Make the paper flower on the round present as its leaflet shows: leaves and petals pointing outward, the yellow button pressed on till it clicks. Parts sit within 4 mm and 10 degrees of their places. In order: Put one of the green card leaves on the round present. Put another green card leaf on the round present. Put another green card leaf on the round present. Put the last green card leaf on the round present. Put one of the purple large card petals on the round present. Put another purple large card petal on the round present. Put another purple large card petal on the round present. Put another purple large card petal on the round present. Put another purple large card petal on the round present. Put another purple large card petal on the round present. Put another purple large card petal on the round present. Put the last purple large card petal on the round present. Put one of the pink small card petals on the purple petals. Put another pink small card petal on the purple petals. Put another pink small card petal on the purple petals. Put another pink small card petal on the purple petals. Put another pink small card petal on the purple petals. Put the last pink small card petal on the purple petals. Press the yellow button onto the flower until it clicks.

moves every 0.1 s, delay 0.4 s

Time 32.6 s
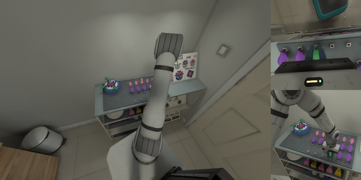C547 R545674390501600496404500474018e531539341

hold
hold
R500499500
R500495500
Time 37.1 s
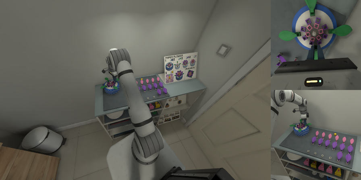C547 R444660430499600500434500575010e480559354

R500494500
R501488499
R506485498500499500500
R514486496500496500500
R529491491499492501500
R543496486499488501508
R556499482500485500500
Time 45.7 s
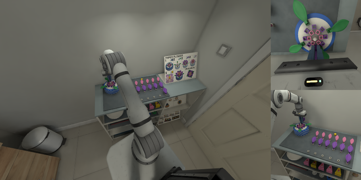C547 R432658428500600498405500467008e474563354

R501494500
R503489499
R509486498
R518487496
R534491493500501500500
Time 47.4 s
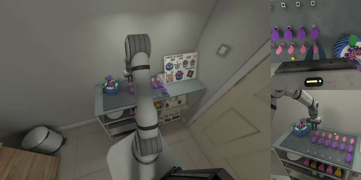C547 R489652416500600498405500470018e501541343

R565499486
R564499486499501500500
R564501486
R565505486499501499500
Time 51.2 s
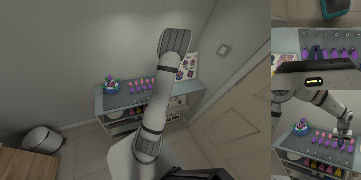C547 R553645403502600497408501461007e532534332

R435501512500489501500
R435500512500490501500
R435500512501490501500
R434500512501489501500
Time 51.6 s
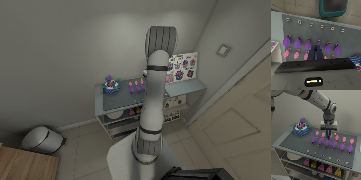C547 R526643407502600497415500447007e520532332

R434501512500489501500
R435500513500489501500
R435500513501489501500
R435500512501489501500
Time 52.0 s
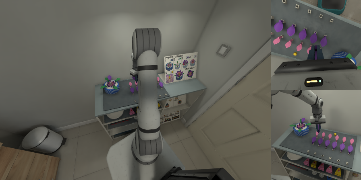C547 R498644412502600498424500435007e509534336

R435500512500490500500
R435501512500490500500
R435501512501489501500
R439503511501490501500
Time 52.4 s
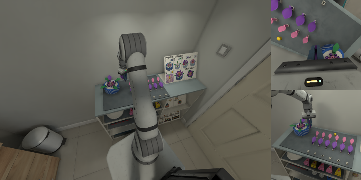C547 R471643417502600499436500423007e496539340

R445507510500491501500
R459516508500493501500
R473522505500495501500
R488519502
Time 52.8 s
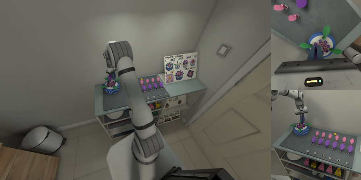C547 R444644422502600499448501415007e483548345

R496512501
R500506500
hold
hold
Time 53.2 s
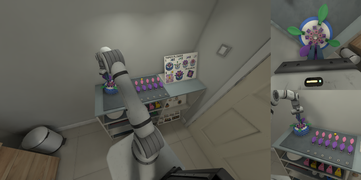C547 R428651424502600499456500410007e473559350

hold
R500499500
hold
R500500500
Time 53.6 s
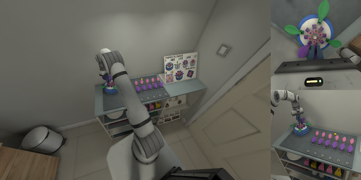C547 R428653424502600499456500410007e472561351

R501502499
R501504499
R501505500
R500506500
R500506500
R500506499501500500500
R500505500
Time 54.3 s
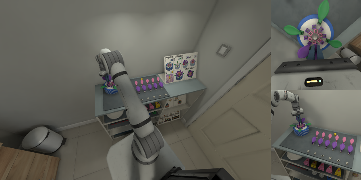C547 R428654424502600499456500410007e472561351

R500503500
R500501500500500500514
R501501499500500500503
hold
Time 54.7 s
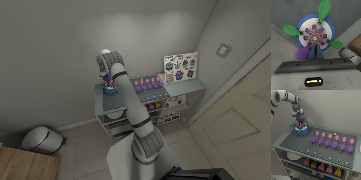C547 R428656424502600499456500410007e471562351

hold
R500499500
hold
hold
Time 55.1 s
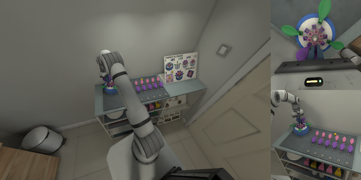C547 R428657424502600500456501410010e471562351

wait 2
R500495500
R501489500
R504483498500501500500
R510482496500504500500
R523488491499509500500
R535495486499513500508
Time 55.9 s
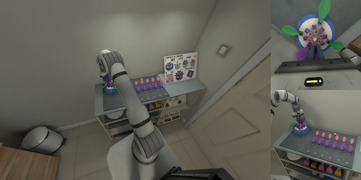C547 R428656424502600500456501410010e471561351

R548499481500517499500
R555499477500520499500
R559499476499522499500
R560501476499523499500
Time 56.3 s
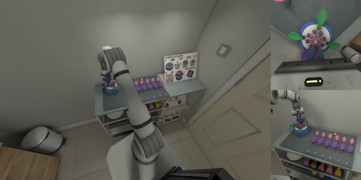C547 R435651422502600499448500414010e475556349

R560506476499523499500
R559513476499522499500
R557524477499521500500
R553533479499520500500
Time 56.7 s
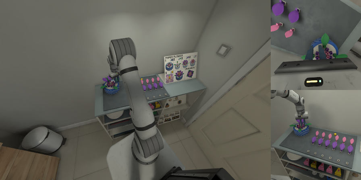C547 R457651413502600498426500433018e486544342

R542535482499516499500
R530531487499511499500
R517521493500506499500
R507511497
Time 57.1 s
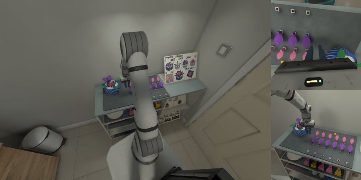C547 R482658403501600497409500459018e498537338

R502504499
R500501500500500500500
hold
hold
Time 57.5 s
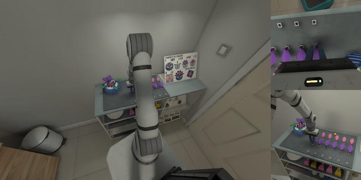C547 R493669399501600496404500473018e503540342

R499504501
R498509502500501500500
R498509501
R499506500500500500482
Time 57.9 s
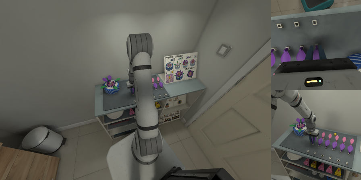C547 R493670399501600496404500473018e503540343

hold
hold
hold
hold
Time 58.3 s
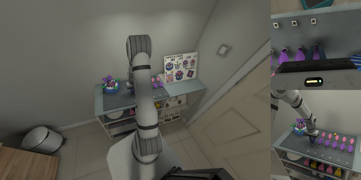C547 R492673399501600496403500474018e503542344

hold
R500499500
R500495500
R500489501
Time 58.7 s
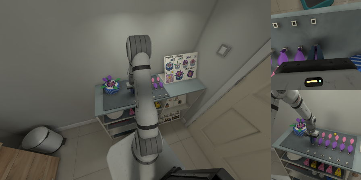C547 R492673399501600496404500474007e502542345

R498476501500498500500
R494463502500495500500
R483454505500488500500
R471453509500479500500
R457461513500470500500
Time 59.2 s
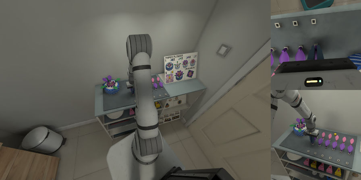C547 R492670400501600496404500474007e503541344

R448472515500463500500
R443485517500459501500
R442494518500458501500
R442499518500458501500
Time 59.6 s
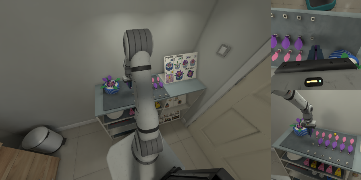C547 R483652402502600497412500453007e501535335

R442501517501458502500
R442502516501458502500
R444503516500460501500
R452509514500465501500
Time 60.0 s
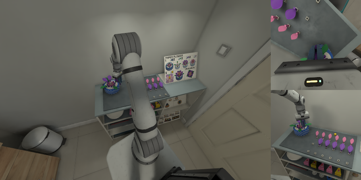C547 R460646409504600498453500412007e491538336

R462516512500472501500
R477516507500483501500
R488512504500491501500
R496505501
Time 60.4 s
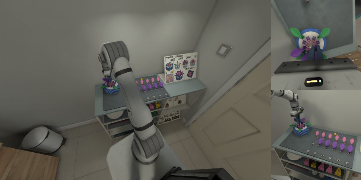C547 R436647415503600500510500401007e479547342

R500502500
hold
hold
hold
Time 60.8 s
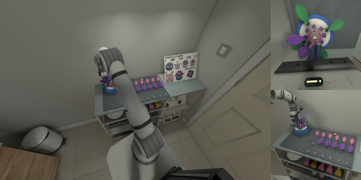C547 R427653418502600500533500405007e472555346

R500502500
R500504500500500501500
R500505501
R501505500
R501506500
R500506500
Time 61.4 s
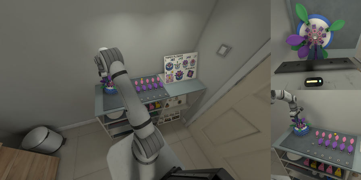C547 R427653418502600501532500405007e472556347

R500506500
R500504500
R500502500500500500515
R500500500500500500503
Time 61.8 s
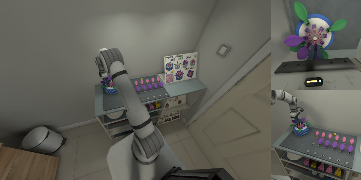C547 R427656418501600501533500405007e472556347

hold
hold
hold
hold
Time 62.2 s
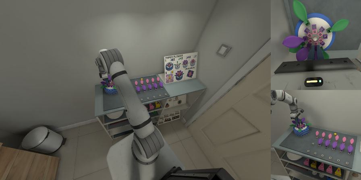C547 R427657418501600501533500405007e471557348

hold
hold
R501495500
R501489500500501500500
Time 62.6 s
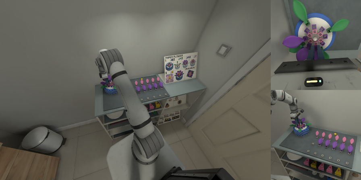C547 R427657418501600501533500405010e471557348

R505483499500503500500
R511482497500506500500
R525488495500514500500
R540495492500523499508
R552499489500530499500
R560499488500535499500
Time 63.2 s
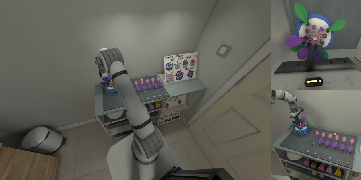C547 R428654418501600500531500405010e472555347

R563499487500537499500
R564500487500537499500
R564500487499537499500
R564501487499537499500
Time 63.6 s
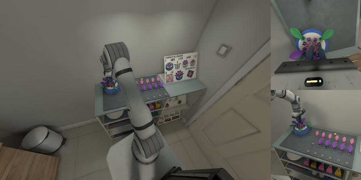C547 R443651415502600500502500400018e481547343

R564505487499537499500
R563511487499537498500
R559522488499535499500
R553532490499531499500
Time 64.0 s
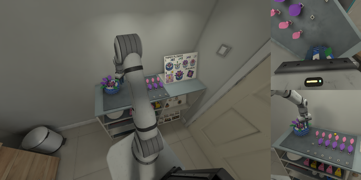C547 R470651410502600499450500413018e494539339

R540536492499523499500
R525532495499515499500
R512522497500507499500
R504512499
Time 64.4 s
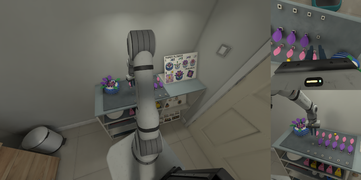C547 R496656406502600497413500451018e505536338

R501504499
R500501500500500500500
hold
hold
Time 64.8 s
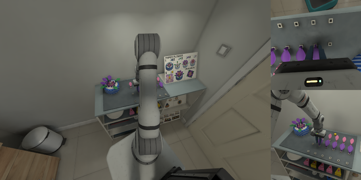C547 R508669403501600495404500474018e511541344

R500505501
R500509502
R500510501
R500506501500500500482
R500502500
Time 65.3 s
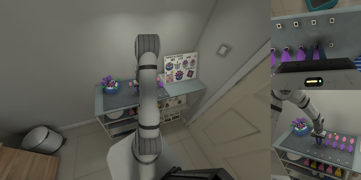C547 R508670403501600495403500474018e511541345

hold
hold
hold
hold
